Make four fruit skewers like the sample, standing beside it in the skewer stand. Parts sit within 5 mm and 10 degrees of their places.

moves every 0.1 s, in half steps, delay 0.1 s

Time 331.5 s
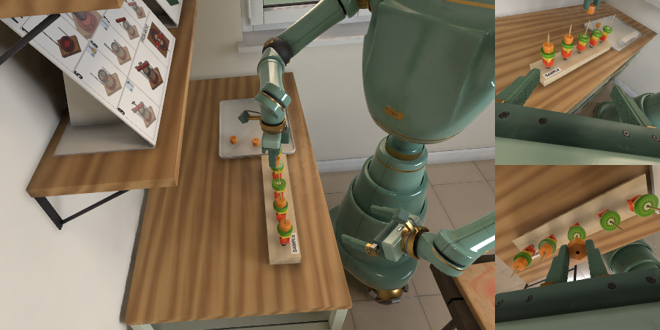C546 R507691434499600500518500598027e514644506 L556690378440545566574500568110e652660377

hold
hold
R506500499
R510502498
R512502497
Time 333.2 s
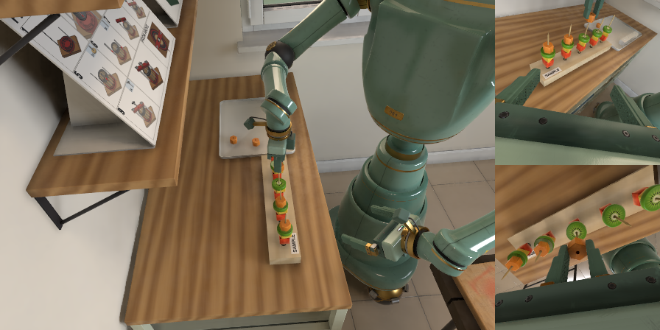C546 R510696433499600500518501598027e516647505 L556690378440545566574500568110e652660377

R500510500
R502510500
R500510500
R500512500
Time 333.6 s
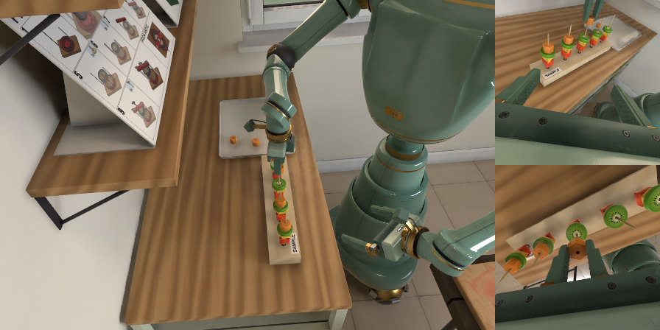C546 R510699433499600500518501598027e517649505 L556690378440545566574500568110e652660377

R500512498
R500510498
R500510498
R501510498
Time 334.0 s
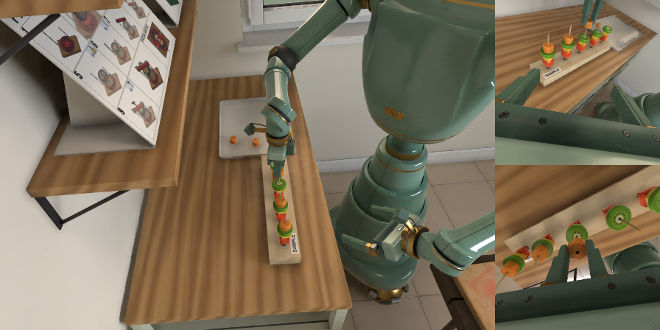C546 R510701432499600500518501598027e518650505 L556690378440545566574500568110e652660377

R501510498
R500510498
R500510498
R500510498
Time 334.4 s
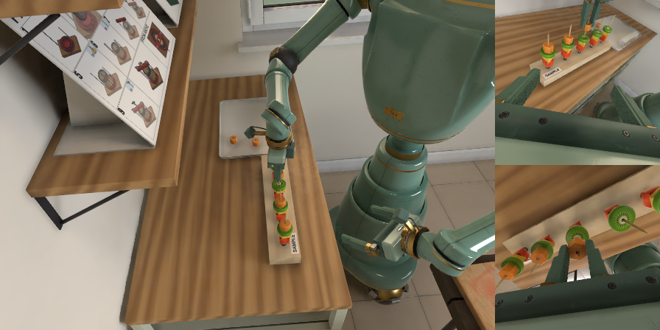C546 R510704432499600500518501598027e519651504 L556690378440545566574500568110e652660377

R500510500
R500510500
R500510500
R500510500
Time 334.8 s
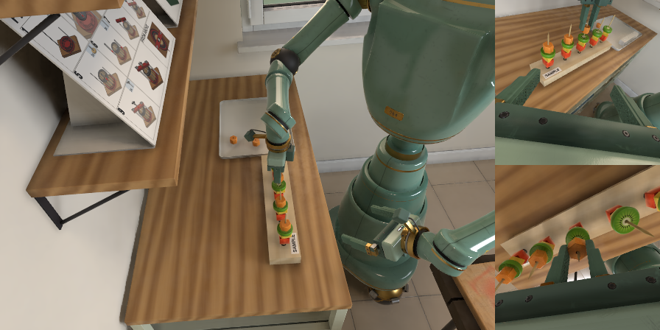C546 R510706432499600500518501598027e520652504 L556690378440545566574500568110e652660377

R500510502
R500510502
R500510500
R500508500
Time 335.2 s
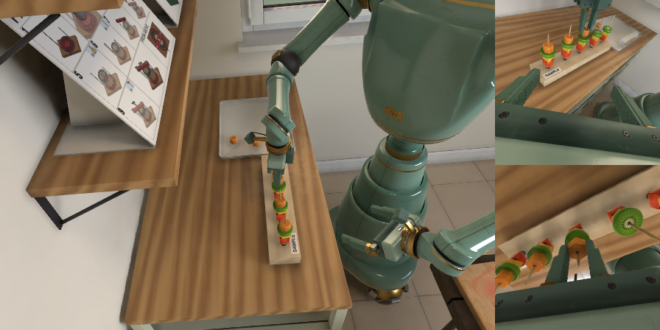C546 R509709432499600500518501598027e520652504 L556690378440545566574500568110e652660377

R500506500
hold
R502502500
R502504501
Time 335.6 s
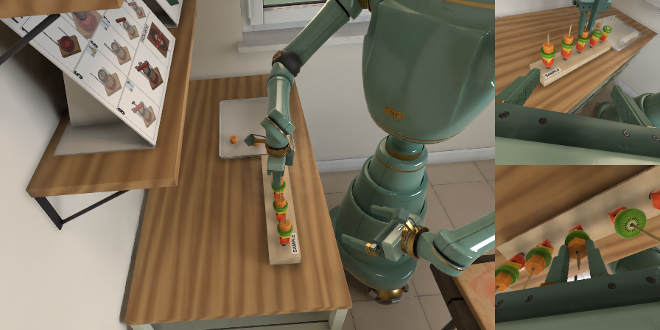C546 R509710431499600500518501598027e521653503 L556690378440545566574500568110e652660377

hold
R500500500
hold
hold
hold
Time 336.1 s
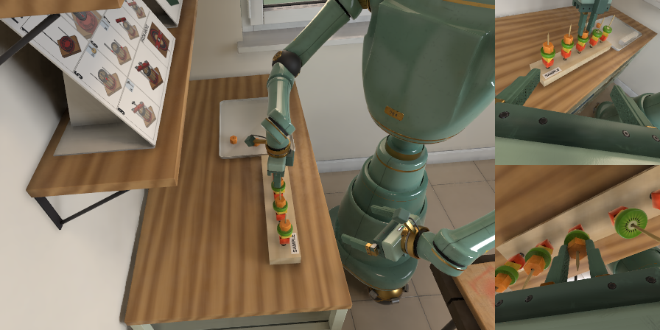C546 R510711431499600500518501598027e521653503 L556690378440545566574500568110e652660377

hold
hold
hold
R500500502500500500514
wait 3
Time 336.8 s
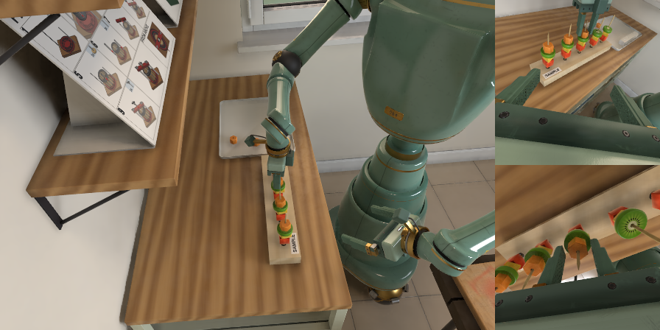C546 R510711432499600500518501598041e521653503 L556690378440545566574500568110e652660377

R498492500
R496478501
R486466501
R474464504
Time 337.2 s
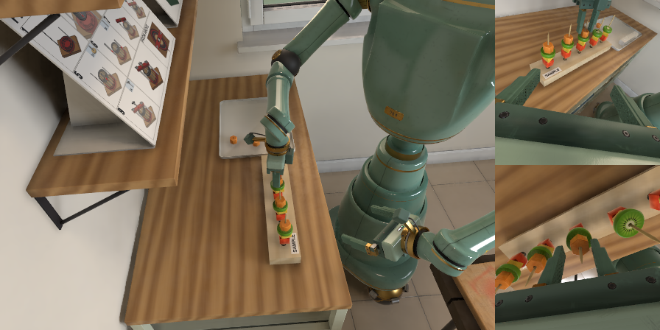C546 R509708432499600499518501598041e520652504 L556690378440545566574500568110e652660377

R467466506
R467472508
R475480506
hold
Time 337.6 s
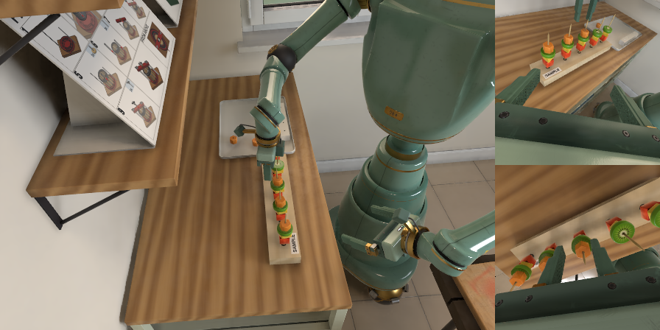C546 R502701433499600499518501598041e517649504 L556690378440545566574500568110e652660377

hold
hold
R488498511500498500497
R473500523500494500496
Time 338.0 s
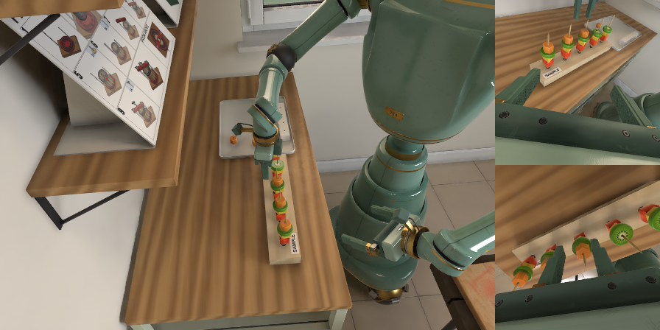C546 R501701433499600500518501598041e517648504 L556690378440545566574500568110e652660377

R461500534500490500500
R455502544500488500500
R455508559500484500500
R458516572500482500500
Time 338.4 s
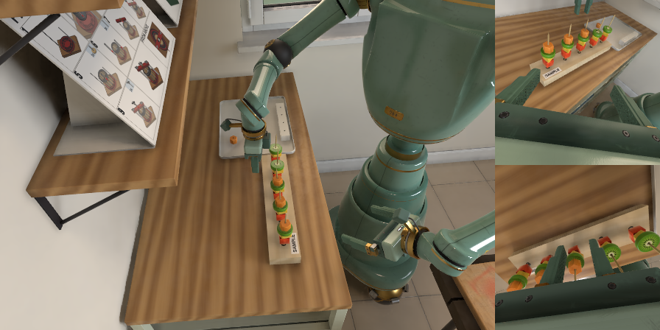C546 R492701441499600500510501599037e515647509 L556690378440545566574500568110e652660377

R467522582500482500504
R472524587500482500500
R478526588500482500497
R481528589500482500500
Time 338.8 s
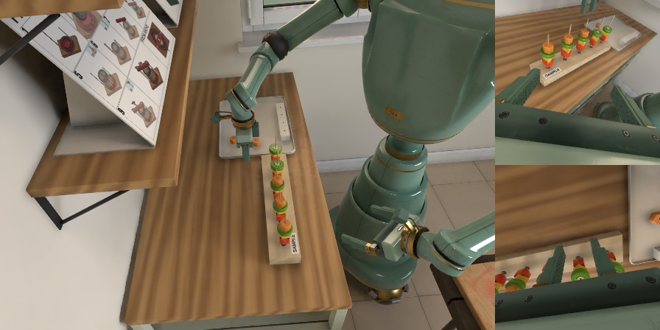C546 R485706459499600499496501600041e513648524 L556690378440545566574500568110e652660377

R482528587500484500500
R482528587500484500500
R482530585500482500500
R479534583502482500500
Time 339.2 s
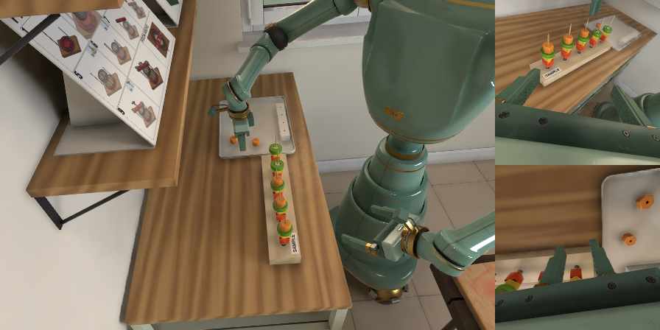C546 R481712478500600499483501599038e515647540 L556690378440545566574500568110e652660377

R477536582502482500500
R477540580500482500500
R476542578500482502500
R477540574500484502500
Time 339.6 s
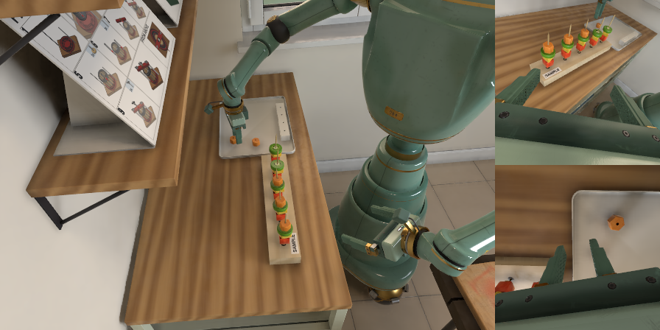C546 R476721495500600499470501595038e518646550 L556690378440545566574500568110e652660377

R478536567500486500500
R481534558500486500500
R487528547500488500500
R490522535500492500500
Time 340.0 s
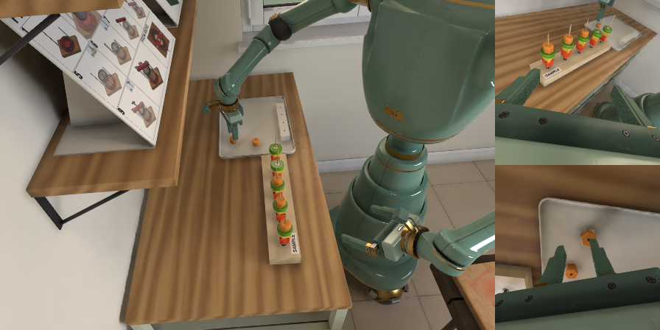C546 R471729509500600499459501591038e520646555 L556690378440545566574500568110e652660377

R495510520
R499502506
R500500500500500502500
hold
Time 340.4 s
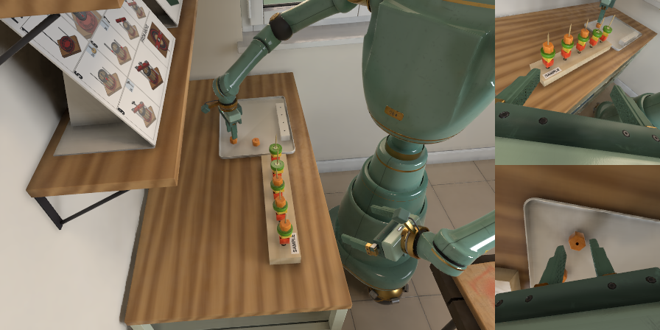C546 R470731512500600499457501590038e520646556 L556690378440545566574500568110e652660377

hold
R502508500
R504518501
R504522501
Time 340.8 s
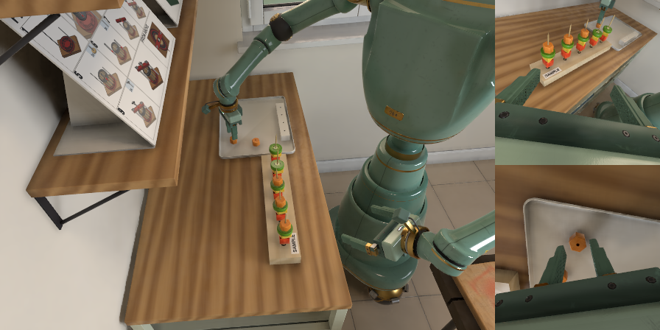C546 R470732512499600499457500590038e521647555 L556690378440545566574500568110e652660377

R504524501
R502522500
R502518500
R500510500
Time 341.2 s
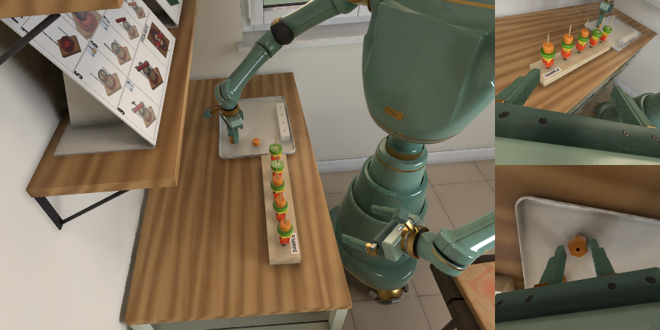C546 R471737512500600499457500590038e521649553 L556690378440545566574500568110e652660377

hold
hold
R502500501500500500497
R502500501500500500509
R500498500500500500497
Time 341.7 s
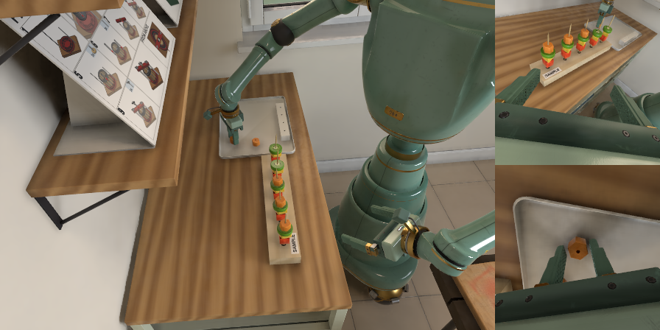C546 R471738512499600499457500590035e522650553 L556690378440545566574500568110e652660377

R500498500
R500500500500500500497
hold
R500498500500500500497
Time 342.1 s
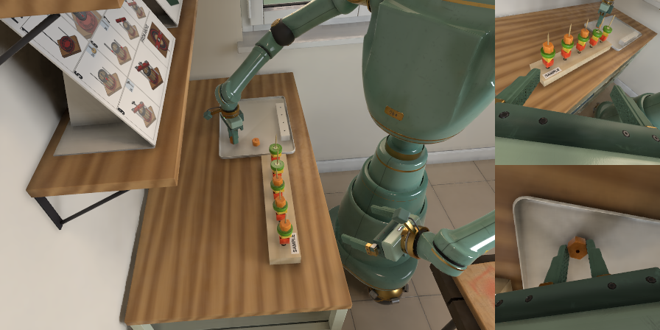C546 R471738512500600499457500590029e522650552 L556690378440545566574500568110e652660377

hold
hold
hold
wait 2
R500482500
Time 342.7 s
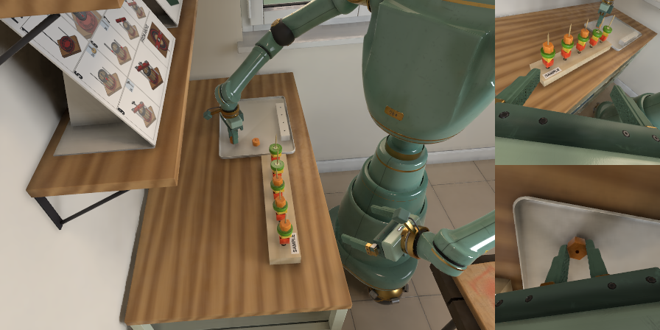C546 R471738512500600499457500590027e522650552 L556690378440545566574500568110e652660377

R502464500
R505450497
R508442490500504500500
R516436471500512500500
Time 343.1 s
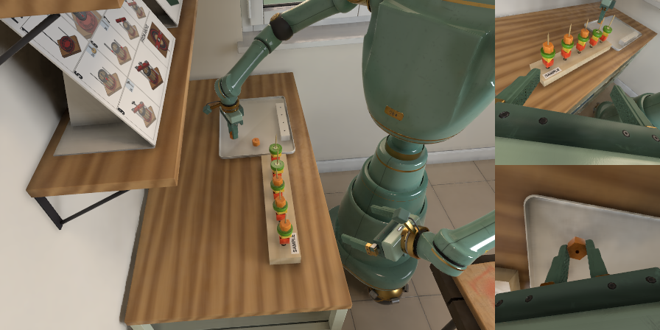C546 R472730512499600500457500590027e521647556 L556690378440545566574500568110e652660377

R526434456500516500500
R532434447500518498500
R534432444500520498500
R534434446500520500500
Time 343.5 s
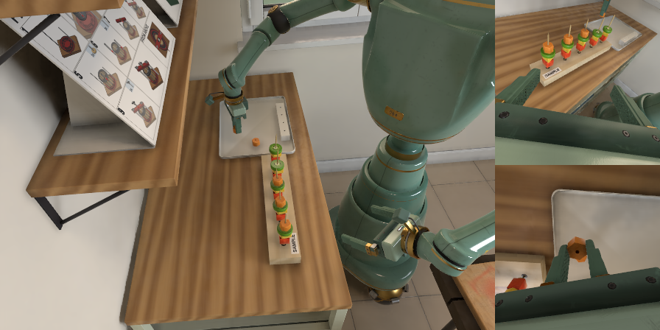C546 R477716502499600499468500595027e519642559 L556690378440545566574500568110e652660377

R533432449500520500500
R533434449500520498500
R536438446500520498500
R539448441500522498500
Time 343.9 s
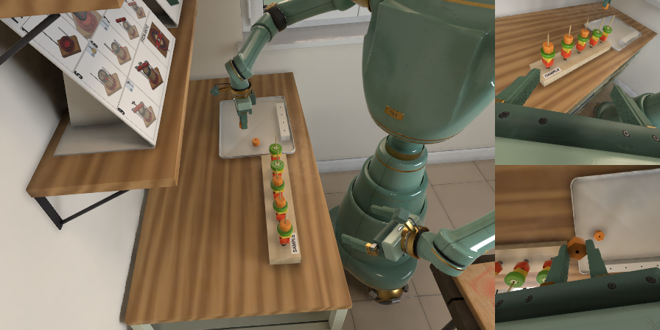C546 R484702491499600500483500599027e516638557 L556690378440545566574500568110e652660377

R544456436500522498500
R548466428500520500500
R550476426500520500500
R549484424500520500500e490520434
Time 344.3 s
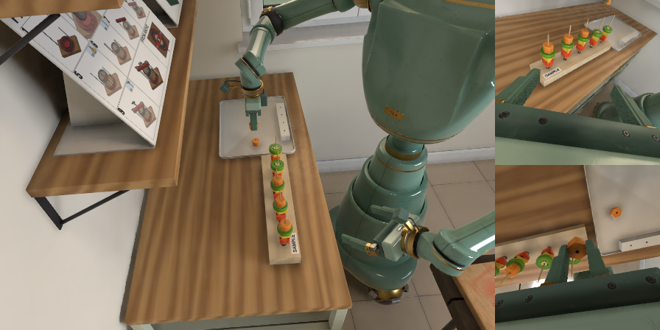C546 R494693477499600500499500600027e512638549 L556690378440545566574500568110e652660377

R545490425500518500500
R540496430500518498500
R534500438500516498500
R529502452500512500500
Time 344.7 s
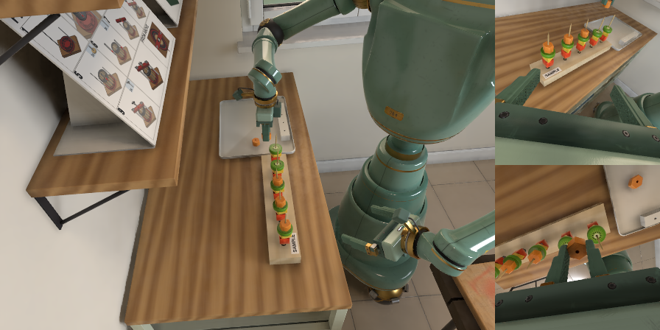C546 R503692461499600500513500599027e511642535 L556690378440545566574500568110e652660377

R524500463498508500500
R514500480
hold
hold
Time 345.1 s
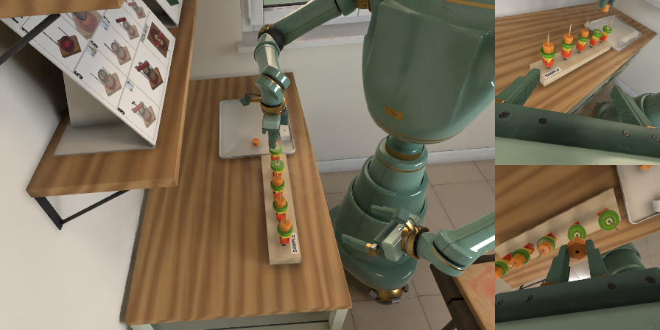C546 R507692454499600500518500598027e510643527 L556690378440545566574500568110e652660377

hold
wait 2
R506500501500502500500
R510500500
R512500497
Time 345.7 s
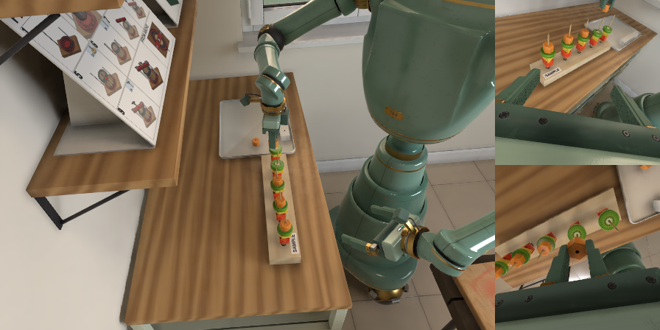C546 R508692455499600499518501598027e510643527 L556690378440545566574500568110e652660377

R512500497
R512502497
R510502500
R508504500
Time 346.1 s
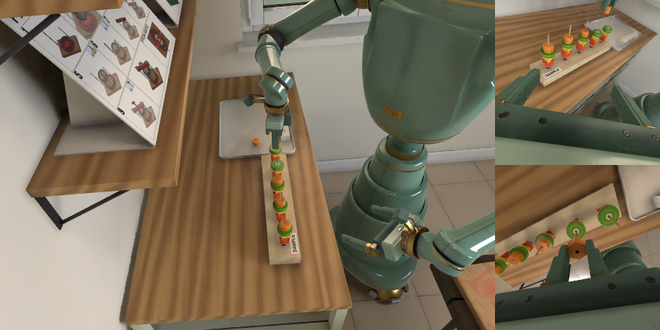C546 R510693454499600500519501598027e511643527 L556690378440545566574500568110e652660377

R504506499
R502508500
R500508500
R500508502
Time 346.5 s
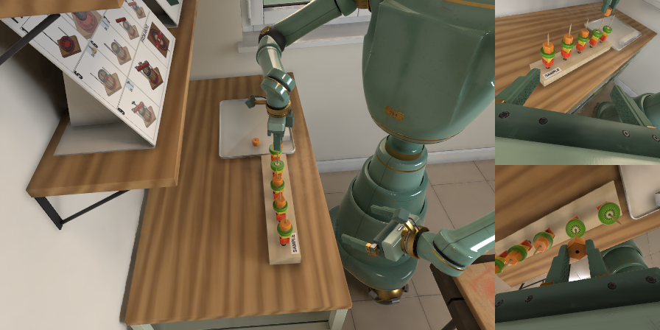C546 R511694454499600500519501598027e511644526 L556690378440545566574500568110e652660377

R500506502
R500506500
R500508500
R502510500
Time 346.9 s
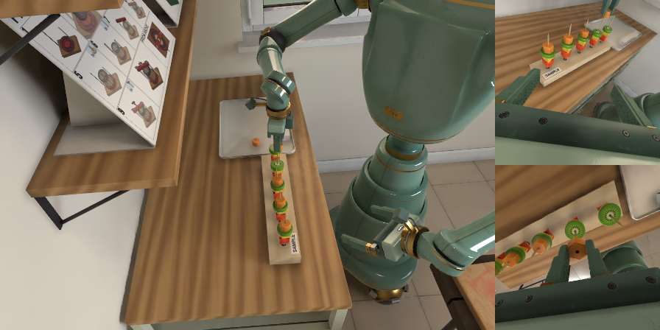C546 R511696454499600500519501598027e512645527 L556690378440545566574500568110e652660377

R502512500
R500512500
R500512500
R500510500
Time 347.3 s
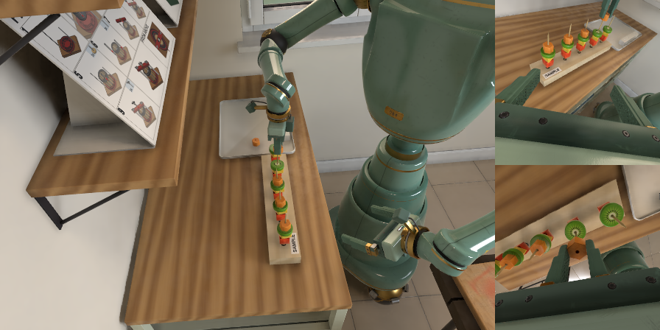C546 R511698454499600500519501598027e513646526 L556690378440545566574500568110e652660377

R500510498e507512496
R498510499
R498510499
R497510497
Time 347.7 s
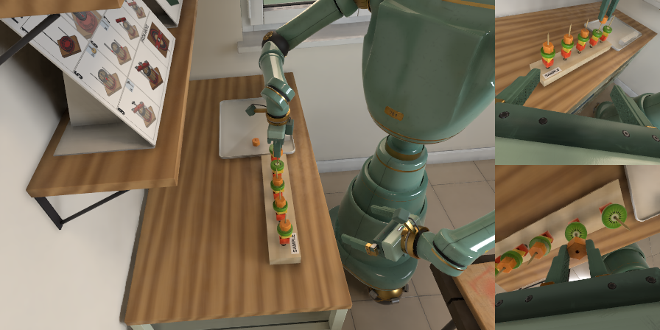C546 R511701453499600500519501598027e514649526 L556690378440545566574500568110e652660376

R497510497
R498510499
R498510499
R500510498
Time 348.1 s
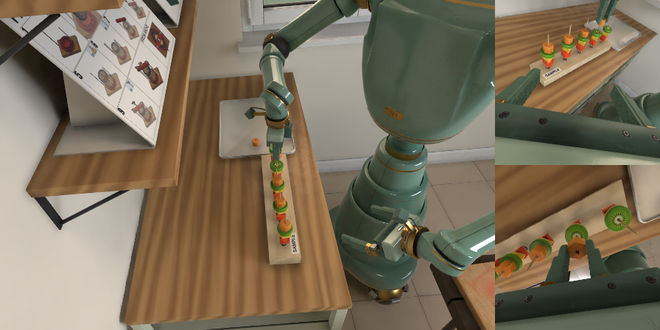C546 R510703453499600500519501598027e514650525 L556690378440545566574500568110e652660376

R500510500
R500510500
R500510500
R500510500
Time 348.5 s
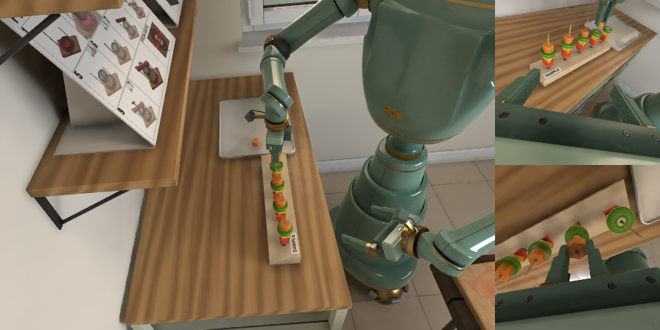C546 R510706452499600500519501598027e515651525 L556690378440545566574500568110e652660376

R500510500
R500510500
R500510500
R500508500
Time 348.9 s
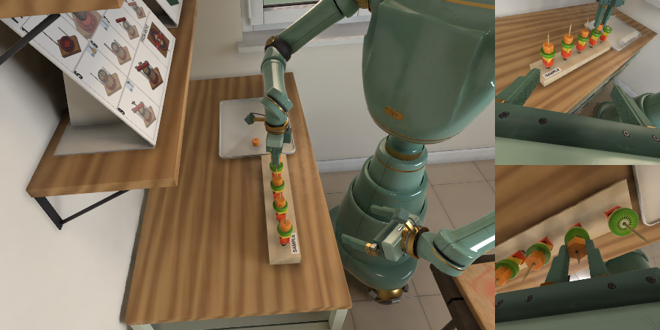C546 R510708452499600500519501598027e516652525 L556690378440545566574500568110e652660376

R500506500
R500504500
R500504500
R500504500
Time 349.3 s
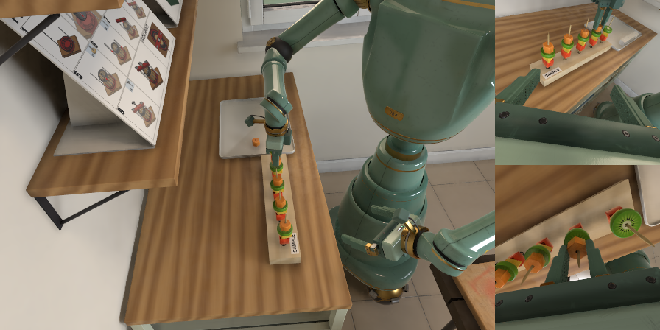C546 R509710452499600500519501598027e517652525 L556690378440545566574500568110e652660376

hold
hold
hold
R500502502
hold
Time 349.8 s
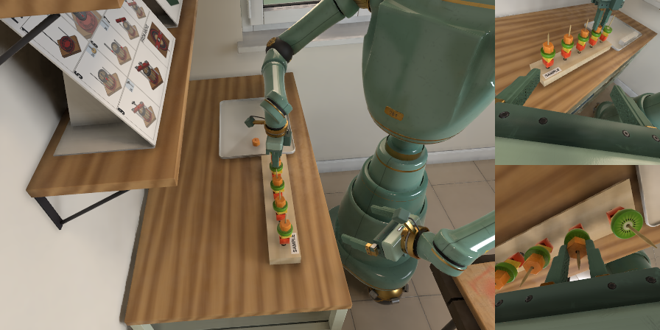C546 R509710452499600499519501598027e517653524 L556690378440545566574500568110e652660376

R500502500
hold
hold
R502500501500500500514
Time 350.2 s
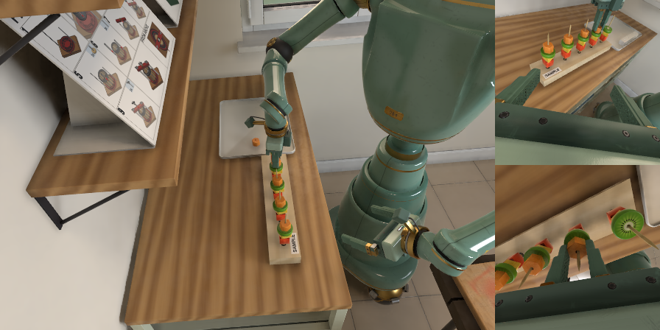C546 R509711452499600499519501598027e517653524 L556690378440545566574500568110e652660376

hold
R500500500
hold
R500498500
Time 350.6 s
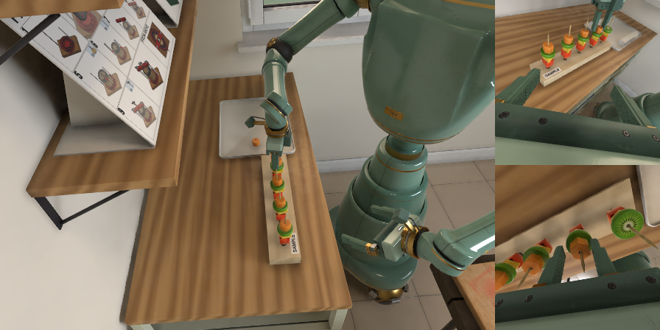C546 R510711452499600499519501598041e517653525 L556690378440545566574500568110e652660376

R499488502
R495476503
R484468504
R472466505
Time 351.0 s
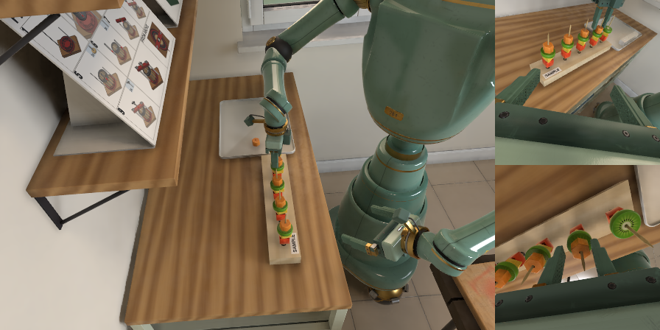C546 R509708452499600499519501598041e516652525 L556690378440545566574500568110e652660376

R468468506
R469472508
R479482505
R490492502
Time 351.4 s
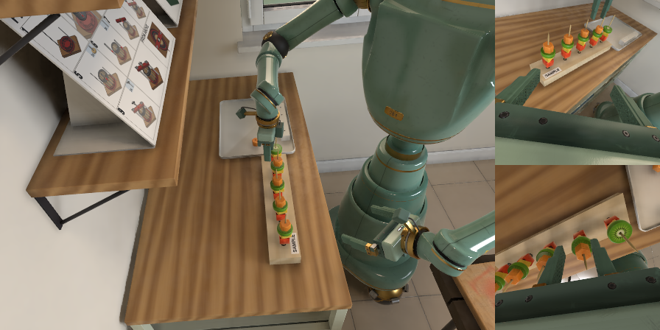C546 R503702453499600499519501598041e513648526 L556690378440545566574500568110e652660376

hold
hold
R488500511500500500497
R474500521500502500496
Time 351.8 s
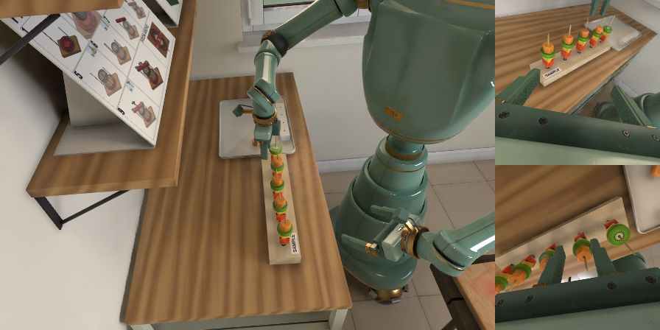C546 R501701454499600499519501598041e513647526 L556690378440545566574500568110e652660376

R461500532
R455502544500502500500
R461506559500504500500
R468512572e508496558
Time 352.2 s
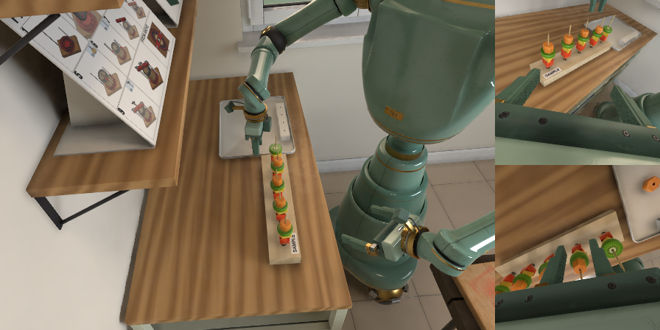C546 R494701460499600499520501598037e512645531 L556690378440545566574500568110e652660376

R482516579500504502500
R494522584500504502504
R498526585500504500500
R501530586500504500497
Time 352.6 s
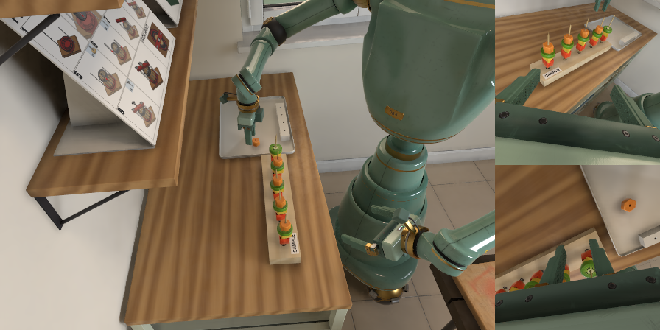C546 R489705477499600500523501597041e514644545 L556690378440545566574500568110e652660377

R505538579500504500500
R507548570500504500500
R511556561502504500500
R511562555502504500500
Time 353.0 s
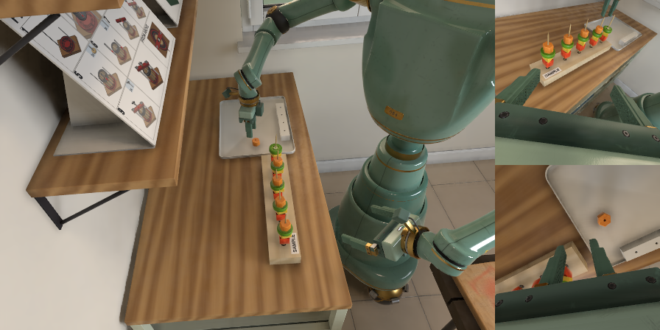C546 R490713494499600499526501597038e519641558 L556690378440545566574500568110e652660377

R510558549500504500500
R509550543
R506540533500502500500
R506532525
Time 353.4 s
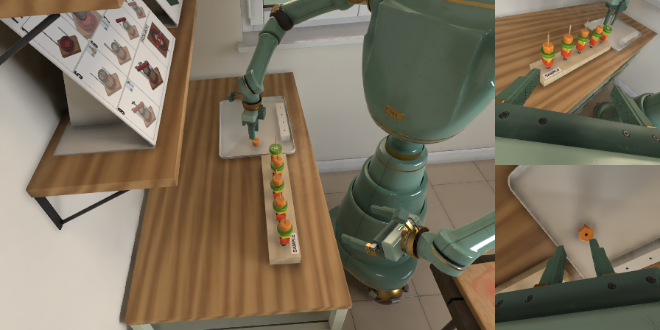C546 R492726505499600500528500596038e522642564 L556690378440545566574500568110e652660377

R505518513
hold
hold
hold
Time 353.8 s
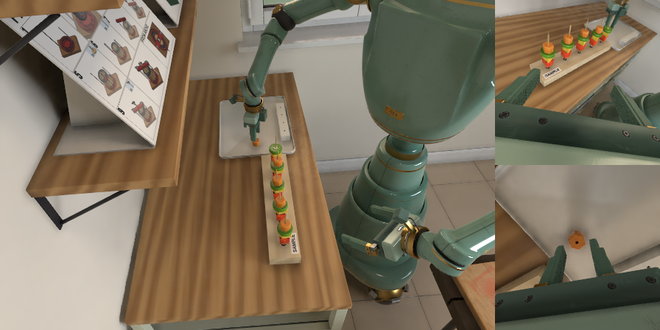C546 R492731508499600500529500596038e524643565 L556690378440545566574500568110e652660377

R498508500
R498518500
R500524498
R501526498
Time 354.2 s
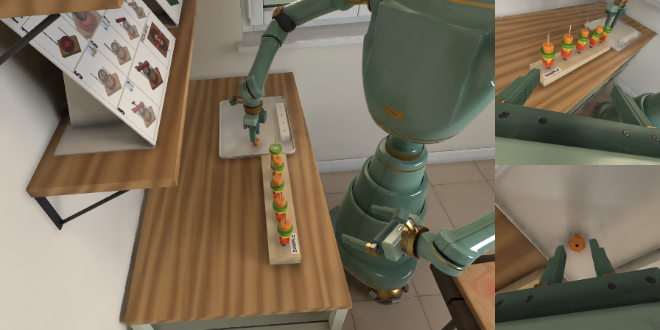C546 R492733508499600500529500596038e524644564 L556690378440545566574500568110e652660377

R502526500
R502522500
R500512500
hold
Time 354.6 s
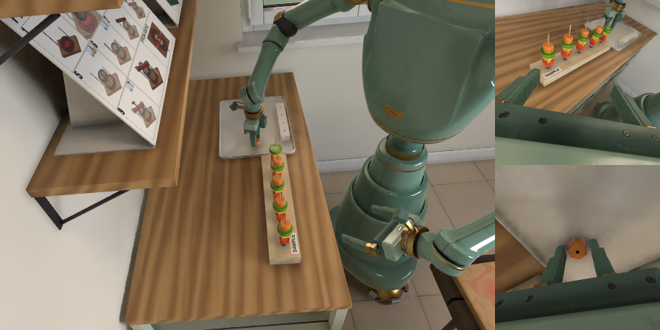C546 R492738508499600500529500596038e525647562 L556690378440545566574500568110e652660377

hold
R500500500498500500497
R500500500498500500496
hold
R500498500500500500497
